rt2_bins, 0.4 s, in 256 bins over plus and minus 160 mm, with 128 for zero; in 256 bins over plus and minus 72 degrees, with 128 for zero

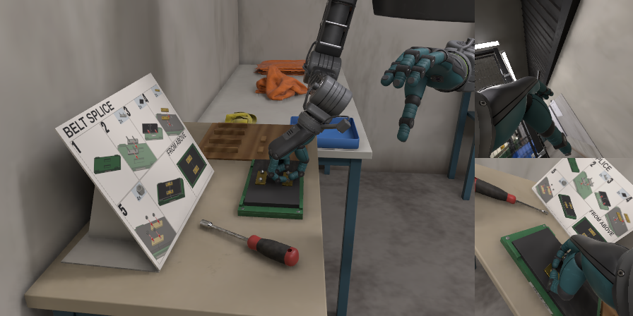R 460 -16 24, -6 -6 -100, 93 -36 -3, 0, tips 17 35 106, 20 55 108, 6 45 63, -10 43 56. L 539 324 299, 79 22 -57, -55 -15 -82, 96, tips 15 12 123, 21 -106 124, 4 -106 125, -13 -107 122. Base. Camera 1045 698 479, -49 -78 -39, -84 54 -2

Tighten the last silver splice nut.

0 129 129 130 130 129 153 246 127 119 131 127 136 132 128 128 128 128 128 128 128 128 128 128 128 128 0 128 128 128 128 128 128 128 128 128 128 128 128 128 128 128
